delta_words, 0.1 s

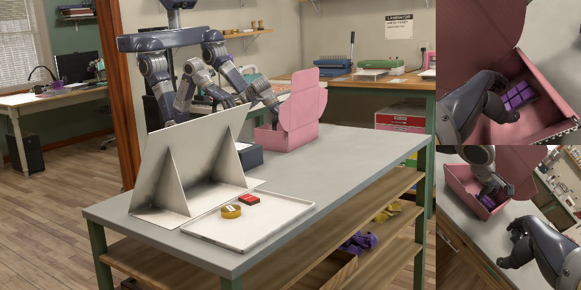R -5 388 1797, 0 100 0, 89 0 -46, 69, tips 15 5 124, 21 89 126, 4 89 125, -13 89 121, -27 89 109. L 229 498 1826, 0 100 1, -75 0 67, 64, tips 15 -7 124, 21 -86 125, 4 -88 125, -13 -86 121, -27 -88 109. Base. Camera 1385, -2 27 96, 100 9 0

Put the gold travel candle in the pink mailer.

R right 0t500500500i500500500m500500500r500500500l499502499 L left 2 up 54 away 11 tipaway 0 close 1t500500500i500499500m500502500r500500500l500500500 B500500500
